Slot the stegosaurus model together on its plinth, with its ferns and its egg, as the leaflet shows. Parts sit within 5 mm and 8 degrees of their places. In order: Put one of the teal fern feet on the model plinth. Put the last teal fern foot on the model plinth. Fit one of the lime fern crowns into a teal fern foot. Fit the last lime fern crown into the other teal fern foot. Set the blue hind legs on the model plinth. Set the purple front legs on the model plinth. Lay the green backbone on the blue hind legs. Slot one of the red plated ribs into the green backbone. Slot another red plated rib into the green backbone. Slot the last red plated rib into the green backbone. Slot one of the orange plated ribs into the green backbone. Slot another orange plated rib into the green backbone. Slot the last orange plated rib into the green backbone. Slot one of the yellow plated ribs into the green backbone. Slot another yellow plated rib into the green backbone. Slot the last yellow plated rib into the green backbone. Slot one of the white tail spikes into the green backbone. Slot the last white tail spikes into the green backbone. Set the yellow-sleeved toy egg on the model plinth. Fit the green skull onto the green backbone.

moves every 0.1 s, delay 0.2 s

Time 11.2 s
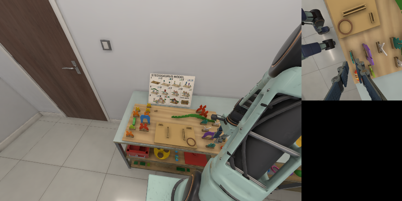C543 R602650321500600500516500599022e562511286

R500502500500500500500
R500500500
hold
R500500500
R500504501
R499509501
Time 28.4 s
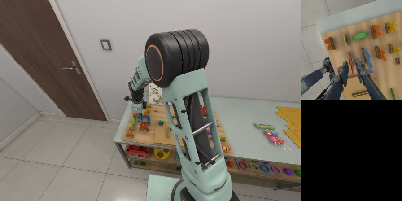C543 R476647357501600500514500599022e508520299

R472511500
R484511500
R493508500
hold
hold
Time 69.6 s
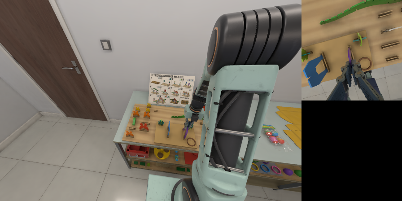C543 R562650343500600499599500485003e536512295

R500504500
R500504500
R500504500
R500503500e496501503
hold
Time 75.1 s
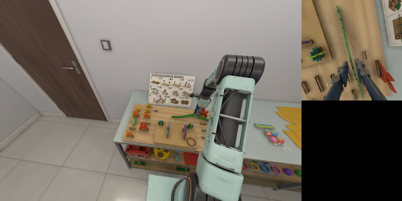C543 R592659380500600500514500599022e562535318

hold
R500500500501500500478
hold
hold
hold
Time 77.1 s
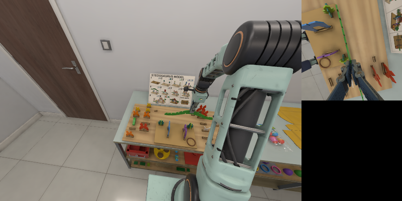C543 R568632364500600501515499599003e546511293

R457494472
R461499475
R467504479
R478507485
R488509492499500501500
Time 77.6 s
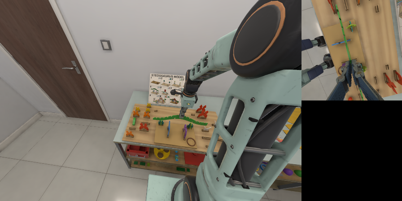C543 R546629350501600500514499599003e538505280

R495508497
hold
hold
hold
R500501501500500499500
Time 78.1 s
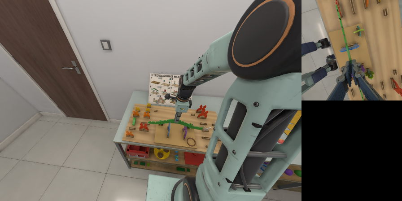C543 R541633346500600499515501599003e538505280

R499502501500499497500
R499503501500499496500
R499504500500500496500
R499505500500500496500
R499504500500500496500
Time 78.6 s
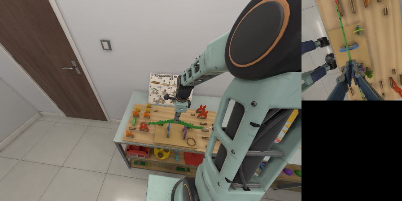C543 R541634347504600499514500599003e537506281

R499504500499500497500
R500505500
R500505500
R500504500
R500504500
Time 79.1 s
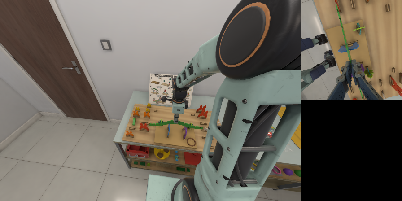C543 R541636347509600498514501599003e535507284

R500505500
R500505500
R500505500
R499504500
R497501500
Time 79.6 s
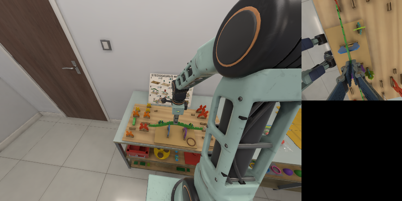C543 R541639347509600498514500599003e535507285

R496500500
R496500501
R498501501500500501500
R500501500501500503500
R502502500501500505500
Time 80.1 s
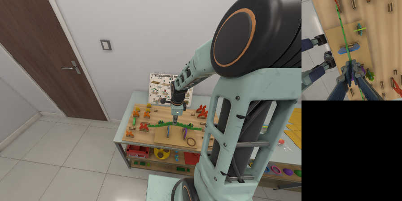C543 R539640347509600498514500599003e535508286

R503502499501500506500
R503503499500500505500
R503503499500500503500
R504503500
R504504500
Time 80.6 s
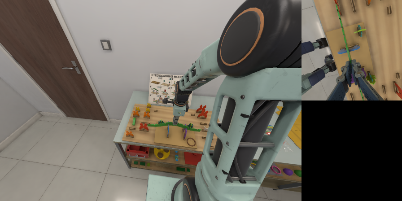C543 R540641346501600499514500599003e538508286

hold
R501501499
hold
hold
hold
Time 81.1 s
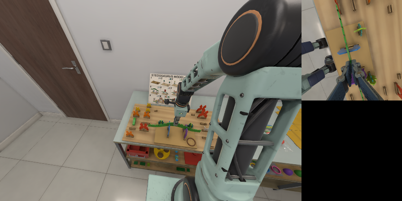C543 R542642346500600500514500599003e539508287

R500500500500500501514
R500500500500500501503
R500497500
R500491500
R499484500
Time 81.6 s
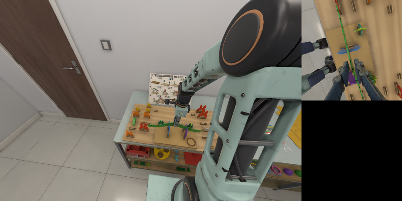C543 R542642346499600499514501599013e539508286

R498478500
R491478501500500500514
R481482503
R469489505
R458495506
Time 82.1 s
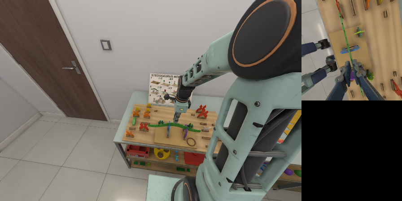C543 R538632347499600500514500599016e537505280

R451499507
R449502507
R450505507
R451507507
R452510507e480508515
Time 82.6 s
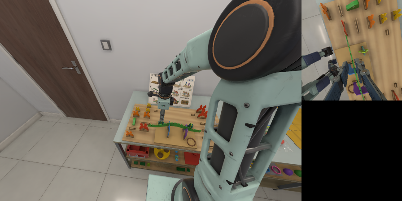C543 R512631351500600499514500599022e531507284

R453513506501501501500e478510516
R459514505
R470515504
R479514503
R489512502
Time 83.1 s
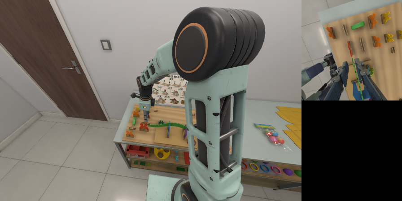C543 R490638354500600500515500599022e521512293

R496508501
R499503500
R500501500500500500500
R500500500
hold
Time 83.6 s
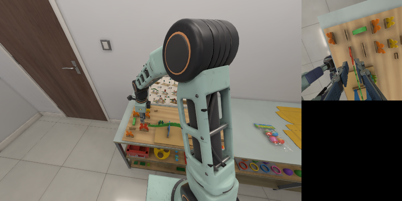C543 R487642354500600500515500599022e519514296

R500502500
R501507500
R501515500
R501522500
R500524500
R499521500
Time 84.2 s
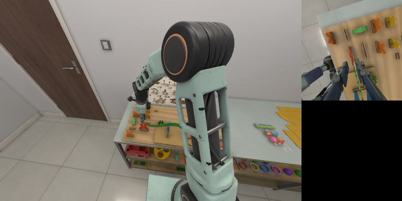C543 R487646354500600500515500599022e518516299

R500516500
R500511500
R500506500
hold
hold
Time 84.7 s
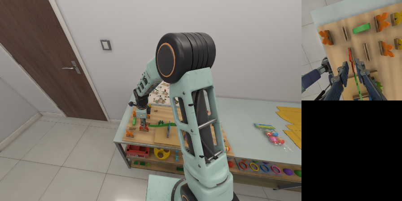C543 R487655354500600500515500599022e516520303

R500500499500500500478
hold
R500500500
hold
hold
hold
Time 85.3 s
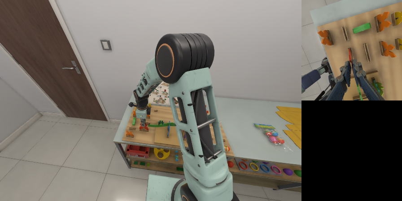C543 R487656354500600500515500599003e516520303

R500499500
R500493500
R500484500
R500471500
R500461500
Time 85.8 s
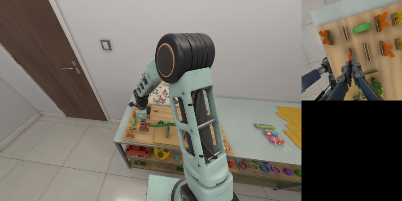C543 R487653354500600500515500599003e517518301

R500454500
R501456500
R503463500499502500500
R506472499499505500500
R511481498500511500500
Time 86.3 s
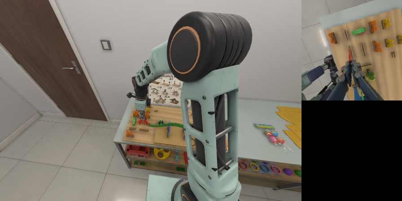C543 R487632354500600501515499599003e522511290

R515487498500516500500
R518490498500518500500
R520491498499518500500
R521492497499518500500
R522492497500519499500
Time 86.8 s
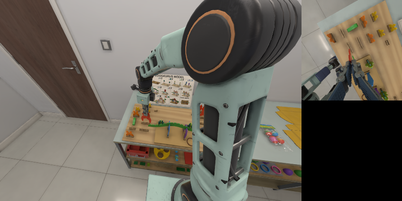C543 R495623353500600500539500592003e525507283

R522493497500519499500
R522493497499518500500
R523494497499518500500
R524495497500518500500
R523496497500519499500
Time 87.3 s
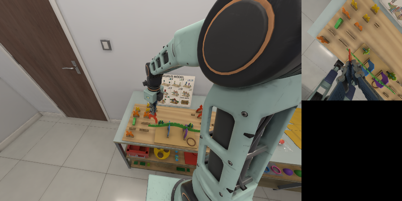C543 R507619351500600500568500573003e529505278

R523496497500519499500
R523497497500518500500
R523498497500518500500
R523499497499519500500
R523499497499518500500
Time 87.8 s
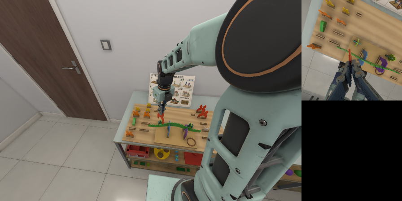C543 R519617350500600500589500546003e532504274

R522500497500518500500
R521501497500519499500
R520503497500519499500
R519506498500518500500
R518509498500518500500
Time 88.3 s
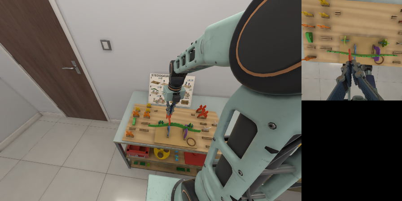C543 R531617348500600499599500512003e533503272

R516511498500516500500
R510512499500510500500
R505511499
R502506499
hold
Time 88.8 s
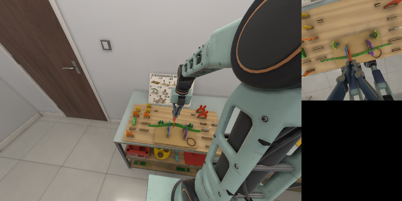C543 R538623347500600499599500486003e534504275

R500500500
hold
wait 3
R499501500
R499503499
R499504499
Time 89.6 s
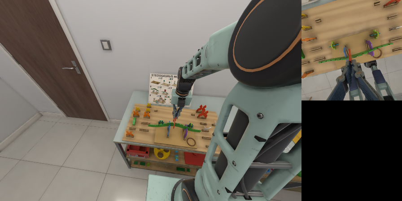C543 R538624347500600499599500486003e534504275

R499504500501500500500
R500505500
R500505500
R500506500
R500506500
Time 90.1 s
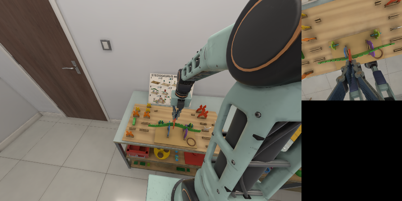C543 R538626347500600500599500486003e534504276

R500505500
R500505500
R500505500
R500506500
R500506500
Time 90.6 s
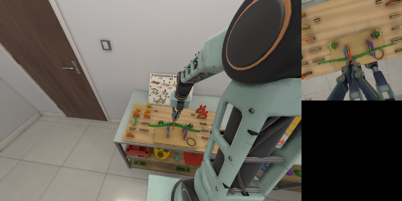C543 R538629347500600500599500486003e534505278

R500506500
R500505499
R500505499
R500505500
R500504501
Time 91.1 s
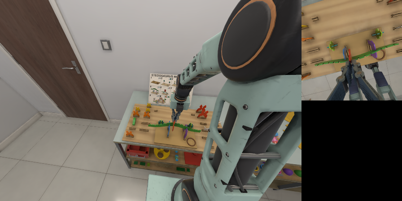C543 R538632346500600500599500486003e534505280

hold
R500501500
hold
hold
R500500500500500500514
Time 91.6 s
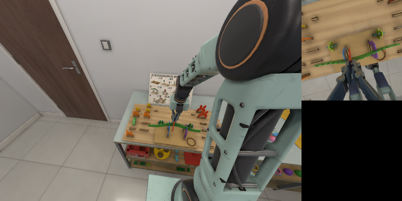C543 R538634347500600500599500486003e533506281

R500500500500500500503
hold
R500496500
R500489500
R501482500
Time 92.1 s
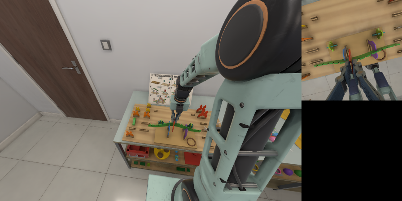C543 R538633346500600500599500486008e534506280

R502476500500500500514
R506479503500496500500
R513485507500490499500
R520492511499486499500
R523496512499484500500
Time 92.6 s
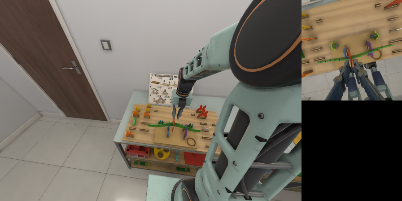C543 R541623348500600500600500493022e535504275

R526499513500483500500
R528501514500482500500
R529502515500482499500
R529503516500483499500
R530503516501483499500
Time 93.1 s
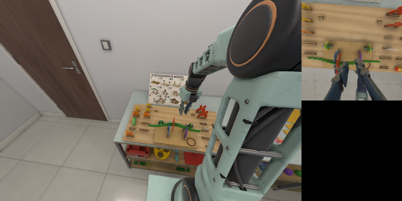C543 R555622355500600499597500525022e538506283

R530504516501482500500
R531505516500482500500
R532506516500483499500e510510520
R532507517501482499500
R531507517501482499500
